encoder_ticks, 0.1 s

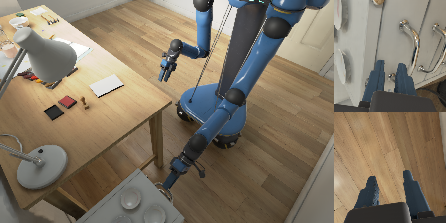R joints 2 -18 145 0 -97 -83, 389 -224 104, 50 -1 -87, 86 -14 50, 38. L joints 5 39 54 6 -40 -98, 835 271 85, 80 1 -60, -60 0 -80, 19. Torso joints 346. Camera 1037 473 924, -45 -46 -77, -71 70 0
2067,1838,3697,2050,950,1098,38,2109,2496,2662,2116,1592,937,19,346

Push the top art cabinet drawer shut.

2067,1838,3697,2050,950,1098,38,2111,2448,2831,2101,1431,954,47,346
